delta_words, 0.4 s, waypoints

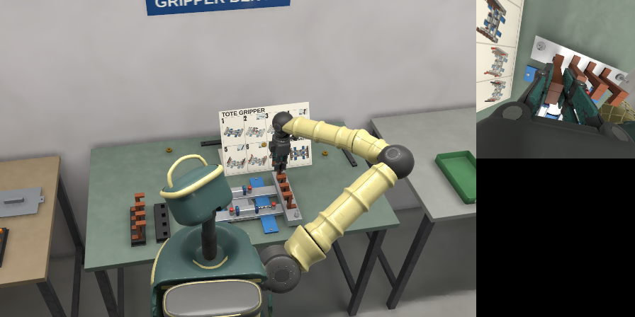R 196 1406 1470, 0 100 0, 25 0 -97, 19. Base. Camera 1568, 1 68 73, 100 -2 0

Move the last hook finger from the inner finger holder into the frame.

R right 10 down 9 away 4 cw 4 tipright 1 close 9 B500500500
